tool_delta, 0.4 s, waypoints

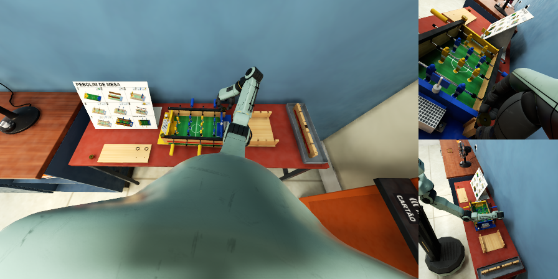R 98 699 602, 0 100 0, -99 0 13, 22, tips 19 34 149, 31 76 150, 8 74 150, -13 48 80. Base. Head 10 62. Camera 807, 0 88 47, 100 0 0

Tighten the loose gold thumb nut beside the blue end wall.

R501500501500500566480t502518495i499494498m500495498r500500496 B500500500 E500500
